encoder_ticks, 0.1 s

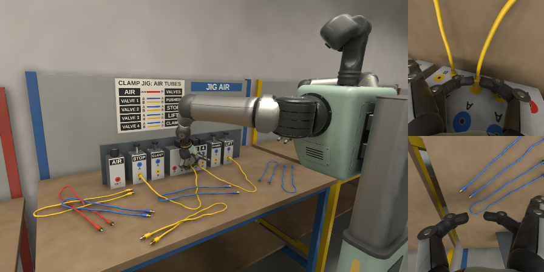R joints 131 63 -129 116 -77 11 49, 475 -365 187, 9 0 -100, 0 100 0, 24, tips 0 -22 129, 23 100 132, 0 20 130, -23 99 132. L joints 91 28 -113 62 -49 20 39, 703 179 39, 16 -33 -93, 7 94 -32, 6, tips 0 14 127, 23 -102 130, 0 -10 130, -23 -103 128. Torso joints 761. Base. Camera -336 809 527, 80 -54 -25, -55 -83 4
3541,2762,577,3373,1168,2173,2608,24,0,-22,129,23,100,132,0,20,130,-23,99,132,3080,2369,759,2753,1487,2280,2489,6,0,14,127,23,-102,130,0,-10,130,-23,-103,128,761,0,0,2048

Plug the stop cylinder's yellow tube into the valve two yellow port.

3539,2760,577,3369,1169,2173,2607,24,0,-22,129,23,103,128,0,20,131,-23,103,128,3079,2352,755,2722,1487,2294,2481,0,0,-3,117,23,-104,128,0,17,109,-23,-103,128,761,0,0,2048
